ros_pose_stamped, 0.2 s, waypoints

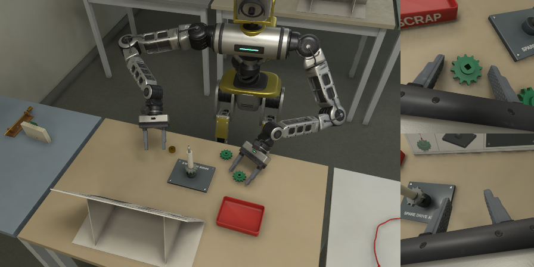R 507 -289 108, 73 19 -66, 25 -97 0, 55. L 503 41 17, 65 -47 -61, -59 -81 0, 75. Base. Camera 1282 129 1070, -66 -20 -72, -24 97 -5
right_pose: {position: {x: 0.5072, y: -0.2889, z: 0.1084}, orientation: {x: -0.904, y: -0.112, z: -0.408, w: 0.053}}
right_gripper: {position: 0.0553}
left_pose: {position: {x: 0.5030, y: 0.0415, z: 0.0173}, orientation: {x: 0.852, y: -0.276, z: 0.423, w: 0.136}}
left_gripper: {position: 0.0749}
base: {forward: 0.0000, left: 0.0000, turn_left: 0.000}

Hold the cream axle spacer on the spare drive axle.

right_pose: {position: {x: 0.5070, y: -0.2864, z: 0.1094}, orientation: {x: -0.904, y: -0.111, z: -0.408, w: 0.053}}
left_pose: {position: {x: 0.5011, y: 0.0425, z: 0.0188}, orientation: {x: 0.852, y: -0.277, z: 0.422, w: 0.136}}
base: {forward: 0.0001, left: 0.0000, turn_left: 0.000}
